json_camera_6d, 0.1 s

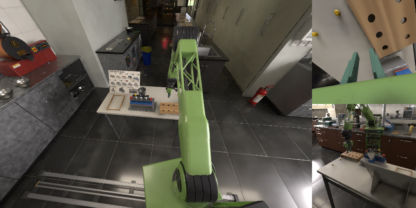R 153 -88 1203, 0 69 72, -35 67 -65, 29. Base. Camera 938, 0 -69 -72
{"arm": {"position": [0.153, -0.088, 1.203], "rotation": [0.936, 0.255, -0.243, -0.352, 0.675, -0.649], "gripper": 0.029}, "base": [0.000, 0.000, 0.000]}

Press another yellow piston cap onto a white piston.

{"arm": {"position": [0.204, -0.082, 1.222], "rotation": [0.936, 0.253, -0.244, -0.352, 0.676, -0.647], "gripper": 0.029}, "base": [0.000, 0.000, 0.000]}
